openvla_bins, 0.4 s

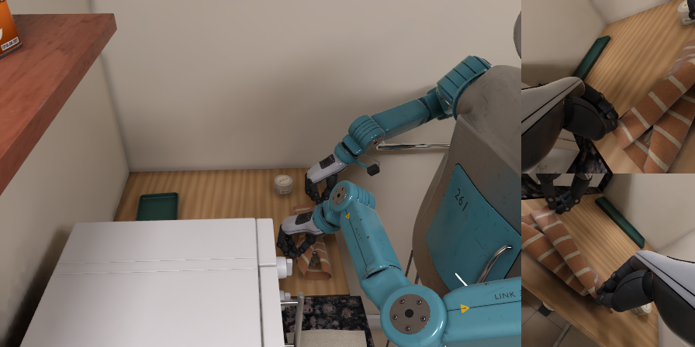R 156 71 1126, 1 80 60, -100 5 -5, 0, tips 15 39 125, 21 49 125, 5 47 125. L 85 182 980, 0 80 60, 94 20 -27, 0, tips 15 -44 122, 22 -55 125, 4 -53 123. Base. Camera 1704, 0 -80 -60

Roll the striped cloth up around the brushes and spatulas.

128 128 128 128 128 128 0 128 128 128 128 128 128 128 128 128 135 122 115 129 107 112 0 128 128 128 128 128 128 128 128 128 128 128 128
